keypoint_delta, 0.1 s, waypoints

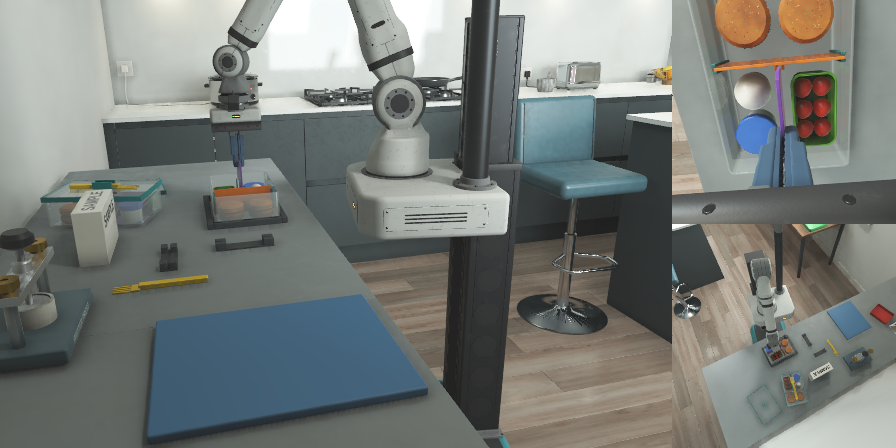R -231 274 1295, 0 100 0, -97 0 -25, 2. Base. Camera 383, -1 32 95, 100 2 0

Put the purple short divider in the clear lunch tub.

R499505500505501501496501499 B500500500
